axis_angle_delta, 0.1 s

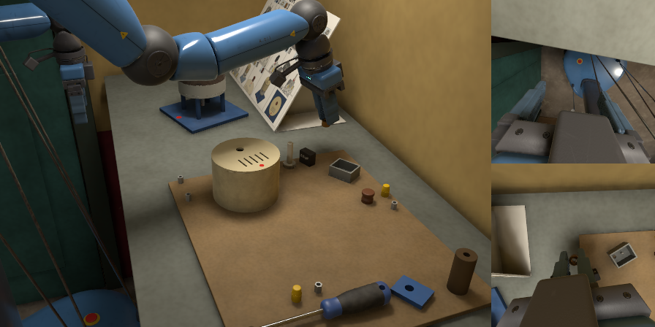R 684 -68 944, 30 5 -95, 17 -98 0, 18. L 161 211 905, 0 0 -100, 0 -100 0, 94. Base. Camera 246 -959 1406, 23 83 -51, 96 -28 -1

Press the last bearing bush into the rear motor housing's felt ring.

right position: -3.1 4.7 3.2; rotation: 0.03 0.12 0.99 4.0; gripper: 1.1
left position: 0.0 0.0 0.0
base: 0.0 0.0 0.0
